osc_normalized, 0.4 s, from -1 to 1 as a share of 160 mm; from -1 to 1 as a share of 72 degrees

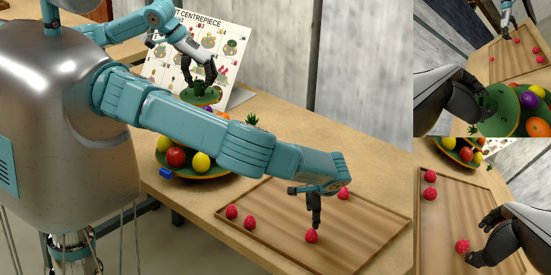R 369 -507 948, 0 -1 -100, 74 67 0, 56, tips 15 11 124, 21 82 125, 4 82 125. L 439 -57 1131, 4 1 -100, -45 89 -1, 21, tips 15 -28 124, 20 -64 125, 3 -65 125. Base. Camera -697 -1176 1897, 62 60 -51, 69 -73 -2

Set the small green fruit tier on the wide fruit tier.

[0.000, 0.000, 0.000, 0.000, 0.000, 0.000, -0.17, 0.000, 0.000, 0.000, 0.000, 0.000, 0.000, 0.000, 0.000, 0.000, 0.000, 0.001, -0.035, 0.000, 0.005, 0.004, 0.87, 0.000, 0.000, 0.000, 0.000, 0.000, 0.000, 0.000, 0.000, 0.000, 0.000, 0.000, 0.000]
